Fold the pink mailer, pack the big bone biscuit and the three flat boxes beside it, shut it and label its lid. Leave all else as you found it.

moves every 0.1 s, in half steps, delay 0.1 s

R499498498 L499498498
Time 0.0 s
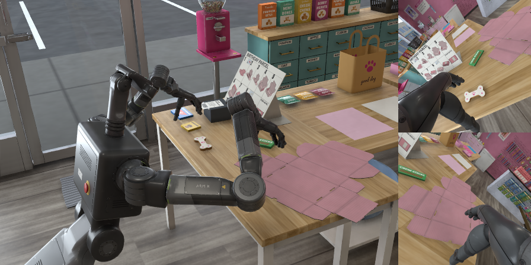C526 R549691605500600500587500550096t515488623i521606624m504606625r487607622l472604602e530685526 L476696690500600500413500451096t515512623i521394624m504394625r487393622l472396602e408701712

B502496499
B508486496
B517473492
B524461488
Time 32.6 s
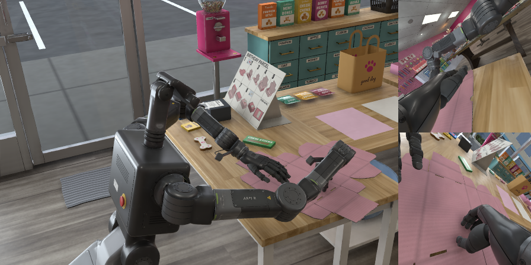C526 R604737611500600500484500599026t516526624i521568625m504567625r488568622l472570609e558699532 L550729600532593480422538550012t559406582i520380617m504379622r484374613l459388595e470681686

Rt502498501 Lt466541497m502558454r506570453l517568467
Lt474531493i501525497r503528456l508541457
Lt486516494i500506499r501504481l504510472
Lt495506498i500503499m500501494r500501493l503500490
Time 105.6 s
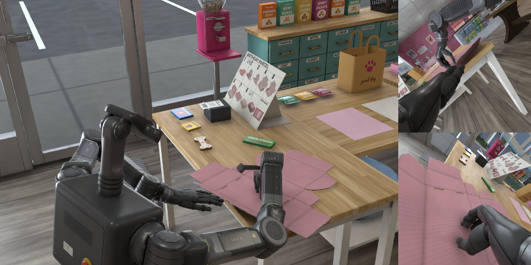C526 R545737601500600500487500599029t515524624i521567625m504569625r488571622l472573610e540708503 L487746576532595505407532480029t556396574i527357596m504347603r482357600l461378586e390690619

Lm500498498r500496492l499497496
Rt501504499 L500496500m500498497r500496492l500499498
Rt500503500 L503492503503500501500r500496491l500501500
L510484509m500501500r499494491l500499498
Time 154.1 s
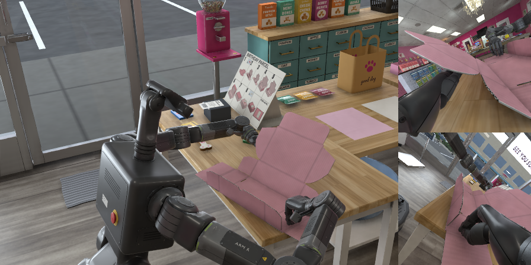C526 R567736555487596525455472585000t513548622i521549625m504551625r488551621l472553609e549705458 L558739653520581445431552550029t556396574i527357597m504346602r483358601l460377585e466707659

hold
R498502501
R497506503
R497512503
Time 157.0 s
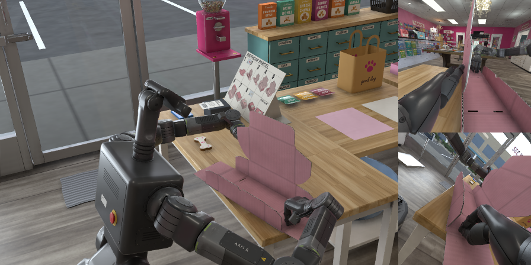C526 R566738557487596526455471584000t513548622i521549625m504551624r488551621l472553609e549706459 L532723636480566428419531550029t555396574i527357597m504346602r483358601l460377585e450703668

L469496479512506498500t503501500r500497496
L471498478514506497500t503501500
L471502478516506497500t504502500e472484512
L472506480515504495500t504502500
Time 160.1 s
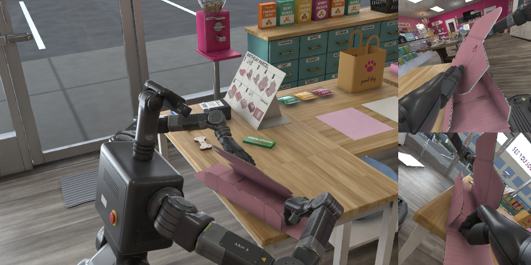C526 R566738557487596526455471584000t513548622i521549625m504551624r488551621l472553609e549706459 L517728627487587453426523563029t552395574i527357597m504346602r483358601l460377585e431699673

Lt501501501
L502498499500500500500t503501500
L506494504495498504500t500501500
L511488509487498506500
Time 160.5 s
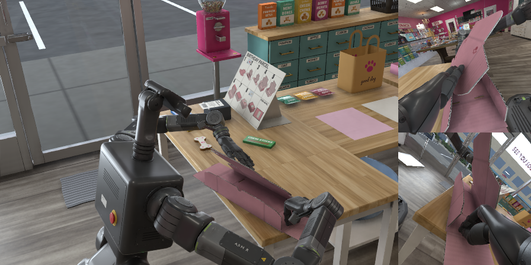C526 R566738557487596526455471584000t513548622i521549625m504551624r488551621l472553609e549706459 L516728626487587453426523563029t554396575i527357597m504346602r483358601l460377585e430699673

L518484515482496510500t502501500
L523484517479496514500t502501501
L526486519479496514500t503501501
L529488517479496512500e533502493
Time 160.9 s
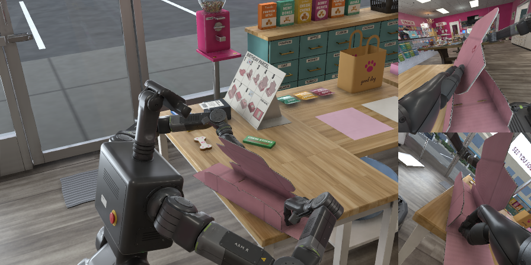C526 R566738557487596526455471584000t513548622i521549625m504551624r488551621l472553609e549706459 L520725629483580443423525558030t555396574i527357597m504346602r483358601l460377585e434700672

L532494521482496508500t502501500
L535496522484496503500
L534500524485494501500
L534500526487494500500t499499500
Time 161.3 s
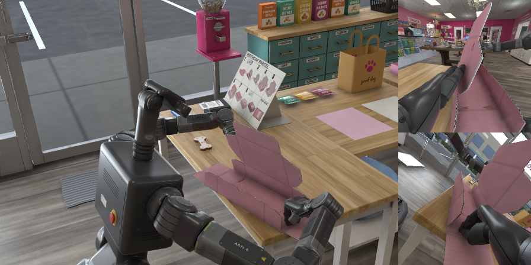C526 R566738557487596526455471584000t513548622i521549625m504551624r488551621l472553609e549706459 L526723632480570432420528552030t557397575i527357597m504346602r483358601l460377585e442701671

L534504526490494497500
L536508524494496494500
L536512526500496487500t501500500
L534514526506496485500t499499500
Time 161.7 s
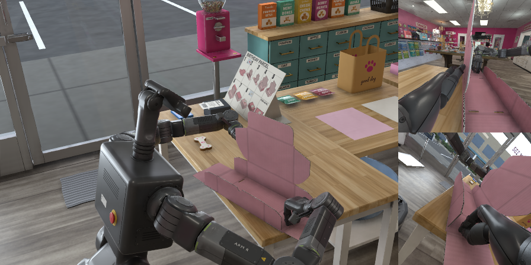C526 R566738557487596526455471584000t513548622i521549625m504551624r488551621l472553609e549706459 L533724638484565426418534547030t557397575i527357597m504346602r483358601l460377585e448704668

L523510517505496490500
L508504506502498495500t501500500
L501500502t499499500
Lt498499500
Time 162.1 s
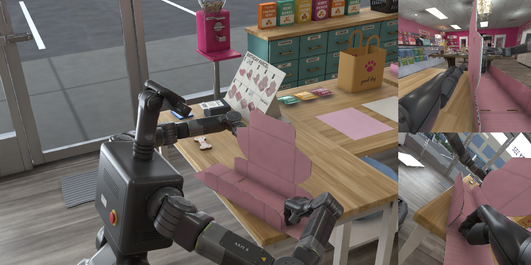C526 R566738557487596526455471584000t513548622i521549625m504551624r488551621l472553609e549706459 L538726641491568427420538546030t557397574i527357597m504346602r483358601l460377585e452705666

Lt501500500
Lt499500500
R496524501 L497500503t501500500
R497510499 L487504517506500498500t499500500
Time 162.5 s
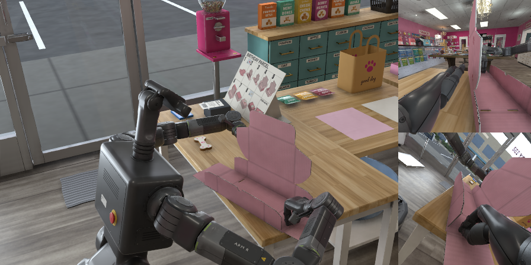C526 R566738557487596526455471584000t513548622i521549625m504551624r488551621l472553609e549706459 L538726642491568427420538546030t556396574i527357597m504346602r483358601l460377585e452705667

R497496497 L474508534513502495500e477484514
R497482497 L461510552521502495500r500501500
R494474500497500499500 L455510560525502493500r500497496
R488476508497502497500 L453512559526502491500
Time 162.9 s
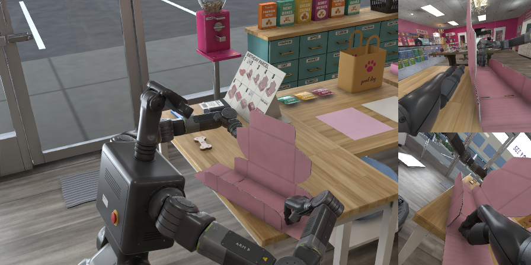C526 R566736557487596525455472585000t513549621i521549625m504552625r488551621l472553609e549706459 L533729650492576435421535551030t555396574i527357597m504346602r483360603l460377585e448703669

R481488517495502498500 L453516554526504491500
R476494529495502498500 L459518546527504493500
R471496540492502496500 L465520540529504492500
R467496545492502496500 L474520530529504492500
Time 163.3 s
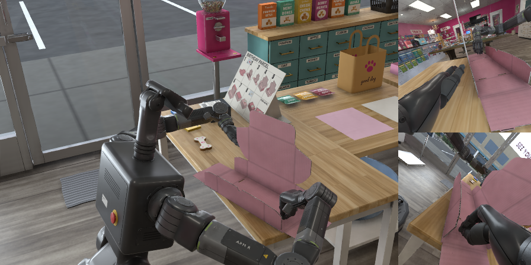C526 R562734561489597521455476586000t513549621i521549625m504552625r488551621l472553609e550705461 L524732661496587451425529559030t555396574i527357596m504346602r483358601l460377585e440700672

R464496548494502496500e517494537 L481518524526504491500
R463498553495504498500 L486518515525508493500
R464496555495504498500 L487518513525510493500
R463498553495502498500 L491518510527510493500
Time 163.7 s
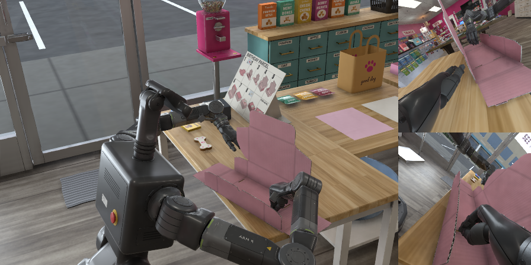C526 R555733571492598516457482588000t513549621i521549625m504552625r488551621l472553609e554704468 L520737667499595469429521567030t555396574i527357596m504346602r483358601l460377585e434699673

R464500548494502496500 L491516510527510493500
R468500543494502496500 L491516505525510493500e488490502
R474504536495504498500 L494514502521508495500
R480506528495504498500 L497512499517506494500
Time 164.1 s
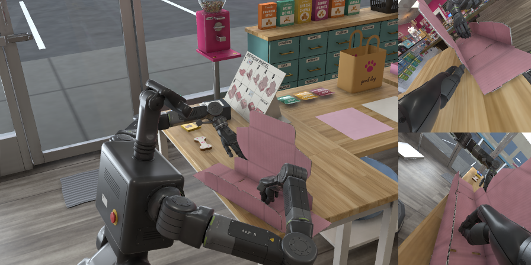C526 R549733581495599512457487590000t513549621i521549625m504552625r488551621l472553609e557704478 L519741670502599487435511575030t555396574i527357596m504346602r483358601l460377585e431698673

R486508520 L497510499513504495500
R493504509
L499500496502502499500
Lr500501500
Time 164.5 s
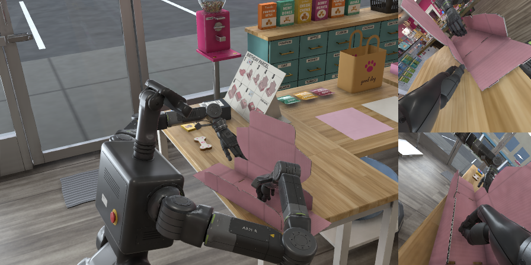C526 R546735585496599510459489590000t513549621i521549625m504552625r488551621l472553609e558704483 L519743670504600495437507577030t555396574i527357596m504346602r483358601l460377585e430697673

R499498498 Lr499497496
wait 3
L499496496r500497496
R501498496
hold
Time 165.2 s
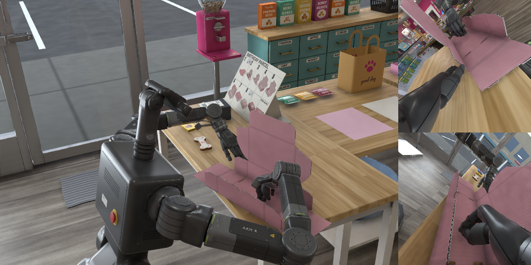C526 R546735585496599510459489590000t513549621i521549625m504552625r488551621l472553609e558704483 L519743670504600494437507577030t555396574i527357596m504346602r482358601l460377585e430697673

hold
hold
hold
R500500500 L504496499 B499498502
R502500499500502500500 L509496501500502500500 B498496505
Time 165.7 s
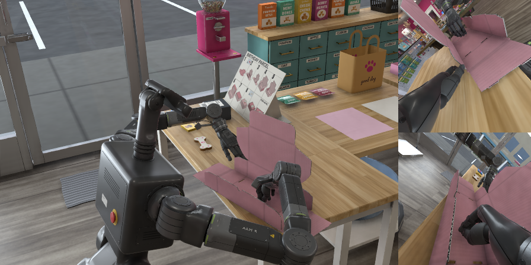C526 R546735585496599510459489590000t513549621i521549625m504552625r488551621l472553609e558704483 L519743670504600494437507577030t555396574i527357596m504346602r483358601l460377585e430697673

R504498499500504500500 L513496502500504500500 B498494508
R503498497500504500500 L515498501500504500500 B497492510
R504498501500506500500 L520498504500504500500 B496490512
R506498500500506500500 L523498505502506499500 B495489513
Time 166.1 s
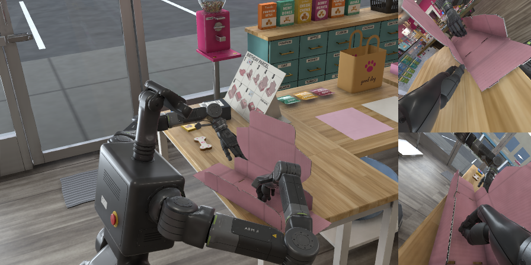C526 R546735585496599510459489590000t513549621i521549625m504552625r488551621l472553609e559704483 L519743670504600494437507577030t555396574i527357596m504346602r483358601l460377585e431697670

R506496500500506500500 L525496506502506499500 B495488515
R508498499500506500500 L528498507500506500500 B495487517
R508498499500508500500 L530496507500508500500 B495486518
R509500501500508500500 L532498506502508499500 B494485518
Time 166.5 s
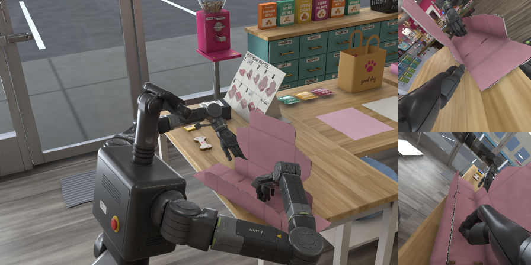C526 R546735585496599510459490590000t513549621i521549625m504552625r488551621l472553609e562704483 L519743670505600494437508577030t555396574i527357596m504346602r483358601l460377585e433698664

R506498500502508499500 L532498506503508501500 B494485518
R506498500502508499500 L530496507501508502500 B494485519
R508498499500508500500 L530496507500508500500 B494485518
R509498501500506500500 L528498507500506500500 B495486517
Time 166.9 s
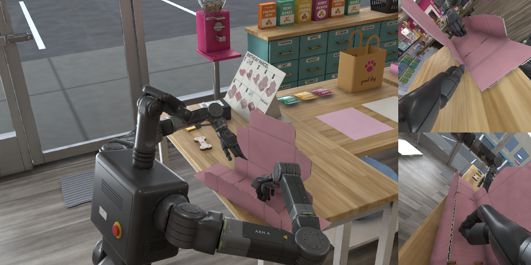C526 R546735585496599510459489591000t513549621i521549625m504552625r488551621l472553609e566703483 L519743670504600494437507578030t555396574i527357596m504346602r483358601l460377585e438697655

R507498502500506500500 L527498505502506499500 B495487516
R507498502500506500500 L525498506502506499500 B495488515
R504498501500506500500 L518498504 B496490513
L516496503500504500500 B497492511
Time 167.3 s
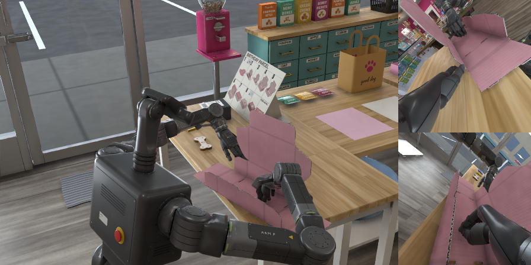C526 R546735585496599510459489590000t513549621i521549625m504552625r488551621l472553609e569703483 L519743670504600494437507577030t555396574i527357596m504346602r483358601l460377585e444696646

R502498499500504500500 L512498504500504500500 B497493508
L509498501 B498495506
L504496499 B499497504
R498498501
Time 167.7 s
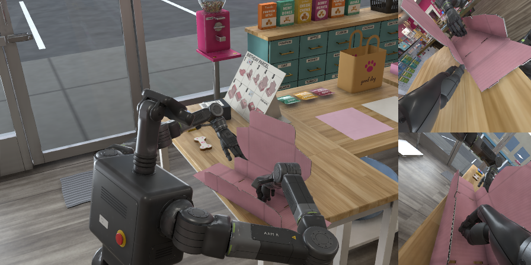C526 R546735585495599510459489590000t513549621i521549625m504552625r488551621l472553609e571703483 L519743670504600494437507577030t555396574i527357596m504346602r483358601l460377585e449694641

hold
hold
hold
hold
R499502498
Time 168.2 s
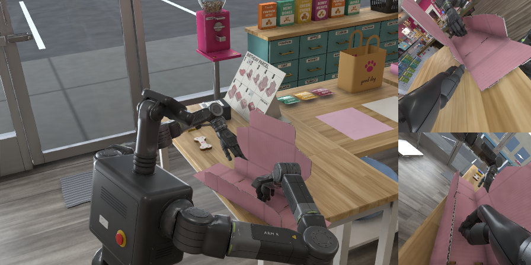C526 R546735585495599510459489590000t513549621i521549625m504552625r488551621l472553609e571703484 L519743670504600494437507577030t555396574i527357596m504346602r483358601l460377585e449694641

R500508500
R498512501
R497512499
R497512499
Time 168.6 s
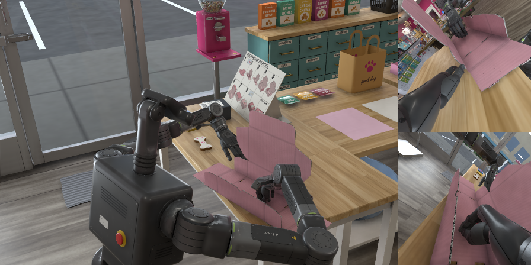C526 R546737585495599510459489590000t513549621i521549625m504552625r488551621l472553609e571704484 L519743670504600494437507577030t555396574i527357596m504346602r483358601l460377585e449694641

R498512501
R498516501
R498518501
R499522498
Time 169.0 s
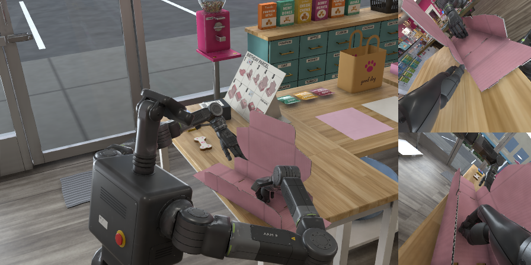C526 R546738585495599511459488590000t512548622i521548625m504551624r488551621l472553609e571705484 L518742670504600495437507577030t555396574i527357596m504346602r483358601l460377585e449694641

R499522498
R499524498
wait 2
L487500492499500498500
L473502484497502497500
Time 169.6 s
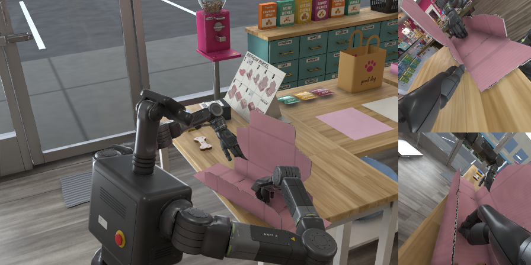C526 R546738586495599511459488590000t512548622i521547624m504551624r488551621l472553609e570705484 L518743670504600494437507577030t555396574i527357596m504346602r483358601l460377585e450694640

L462502477497500499500r500501500
L467498473499496498500r500497496
L468500469500492500500
L469500466500492500500
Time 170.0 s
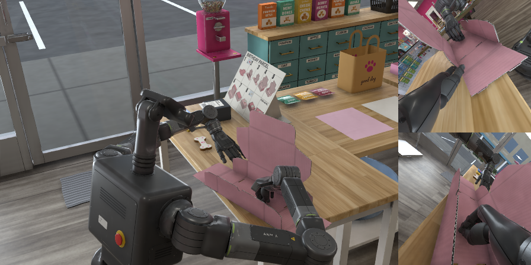C526 R546738586495599511459488590000t512548622i521547624m504551624r488551621l472553609e570705484 L512743665506600494436508577030t555396574i526357596m504346602r483360603l460377585e436698644

L472498461500490500500
L474498456498488501500i502500501
L477498453497484499500e436500503
L480498450499482498500i502501501
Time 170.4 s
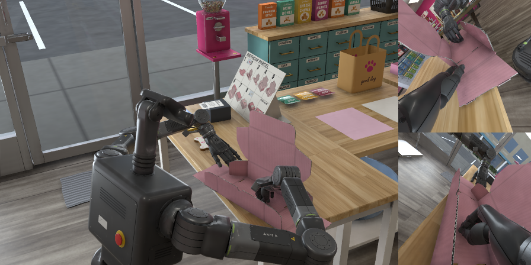C526 R546738586495599511459488590000t512548622i521547624m504551624r488551621l472553609e570705484 L507744658506600494430508571030t555396574i525357597m504346602r483358601l460377585e421701646

L483498445500482500500i502500500
L484496442500482500500
L485496439499482498500i502499499
L486498441497482499500i502499499
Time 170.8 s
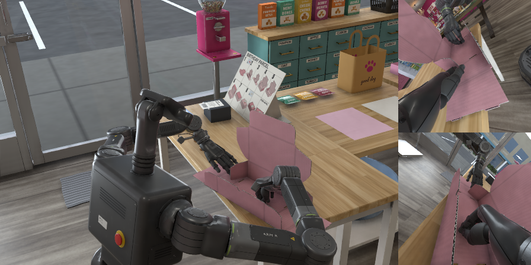C526 R546738586495599511459488590000t512548622i521547624m504551624r488551621l472553609e570705484 L503743647507600495421508561029t555396574i526357598m504346602r483358601l460377585e409700646

L496498444498482501500i500500499m501501500
L506500449500482500500
L514500455500482500500i499500500m501499498
L517498458500482500500m501498498r500501500
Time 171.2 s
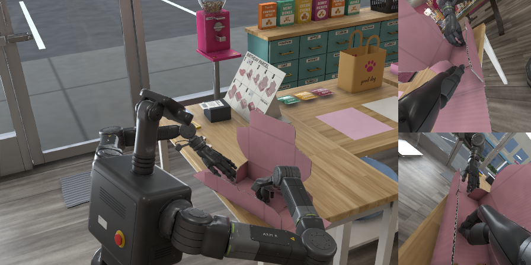C526 R546738586495599511459488590000t512548622i521547624m504551624r488551621l472553609e570705484 L502743635508600496413509549029t555396574i528357597m504348604r483358601l460377585e402699645

L520496466500484500500m501498498r499497496e508492504
L520496472500486500500
L521496480500488500500
L518498483499490498500m501498498
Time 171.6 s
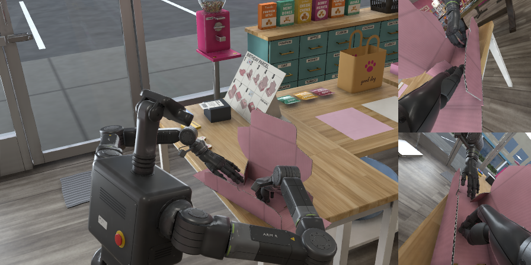C526 R546738586495599511459488590000t512548622i521547624m504551624r488551621l472553609e571705484 L506743628508600497408508538029t555396574i527357597m504347603r483359602l460377585e403698645

L512498492r500497496
Lm501498498
hold
hold
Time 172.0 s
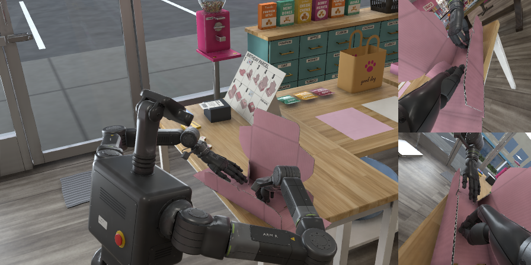C526 R546738586495599511459488590000t512548622i521547624m504551624r488551621l472553609e571705484 L508743626509600497406509534030t555396574i527357597m505347602r483358601l460377585e405699645

hold
hold
L500500500501500502500m500499499
hold
hold
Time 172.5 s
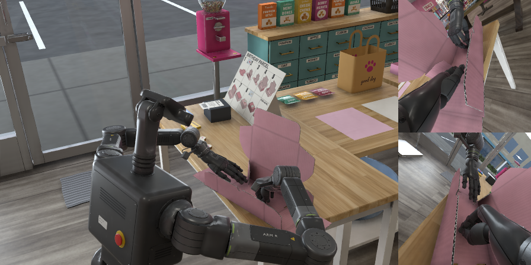C526 R546738586495599511459488590000t512548622i521547624m504551624r488551621l472553609e571705484 L508743626508600497406509534030t555396574i527357597m505346601r483358601l460377585e405699645

L491500510500504500500m499499499
L480500522500508500500m499500499
L467500533500510500500
L461498539500512500500
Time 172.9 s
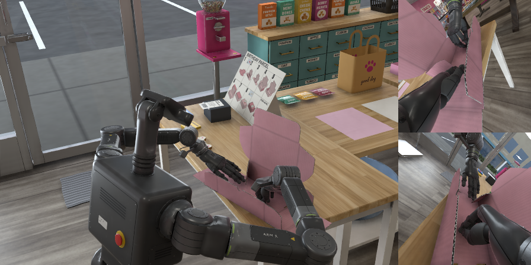C526 R546738586495599511459488590000t512548622i521547624m504551624r488551621l472553609e571705484 L505743629508600497408509538030t555396574i527357597m505346601r483358601l460377585e403698645

L456498543500514500500m499500500
L454498545500516500500
L454498545501514502500m500501501
L457498547501514502500m500501501
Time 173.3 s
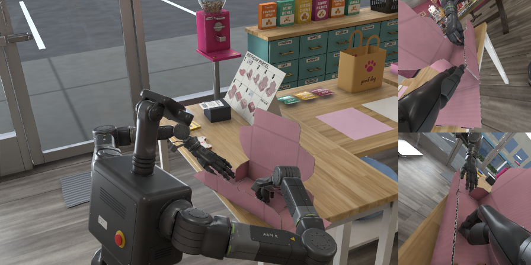C526 R546738586495599511459488590000t512548622i521547624m504551624r488551621l472553609e571705484 L496743638508600496412509547030t555396574i527357597m504346601r483358601l460377585e396698644

L457496547500514500500
L457496540500514500500
L455494528501512502500
L452496519501510502500e472484493
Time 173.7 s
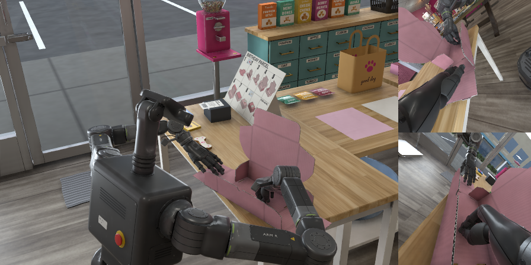C526 R546738586495599511459488590000t512548622i521547624m504551624r488551621l472553609e571705484 L486742647508600495417509556030t555396574i527357597m504347602r483358601l460377585e392697642

L444496504500506500500
L440496493500504500500
L443496477499504503500
L448498467
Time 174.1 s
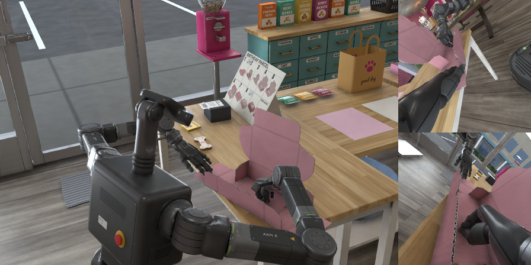C526 R546738586495599511459488590000t512548621i521547624m504551624r488551621l472553609e571705484 L475742647508600495420509559030t555396574i527357597m504347602r483358601l460377585e383693640

R499526498 L452498459
L455498456500500500500
L461498454
L468498452
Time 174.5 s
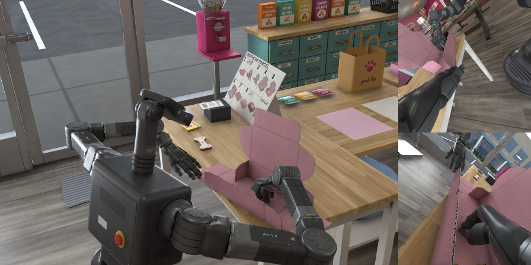C526 R546738586495599511459488590000t512548622i521547624m504551624r488551621l472553609e571705484 L465741639507600495420509560030t555396574i527357597m504347602r483358601l460377585e373688634

L482502447498498501500
L496506444500496500500
L515508452
L529506462
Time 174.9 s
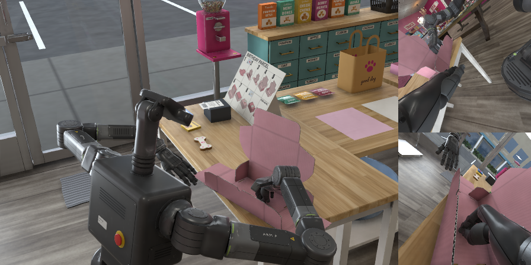C526 R546738586495599511459488590000t512548622i521547624m504551624r488551621l472553609e571705484 L462742628507600496419508559030t555396574i527357597m504347602r483358601l460377585e367684630

L535504473
L533502484
L523500492
hold
